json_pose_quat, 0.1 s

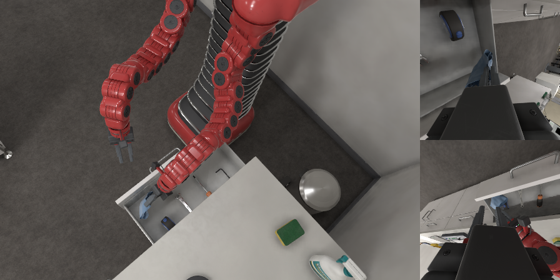R 679 180 296, 25 34 -91, -88 48 -6, 25. L 714 336 163, 60 -5 -80, 80 -5 60, 3. Camera 739 561 1395, -29 -21 -93, -75 66 9
{"right": {"position": [0.679, 0.180, 0.296], "rotation": [0.200, -0.503, 0.836, 0.083], "gripper": 0.025}, "left": {"position": [0.714, 0.336, 0.163], "rotation": [0.235, 0.693, 0.648, 0.212], "gripper": 0.003}}

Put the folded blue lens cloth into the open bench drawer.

{"right": {"position": [0.680, 0.180, 0.296]}, "left": {"position": [0.717, 0.336, 0.143], "rotation": [0.233, 0.691, 0.649, 0.216], "gripper": 0.005}}
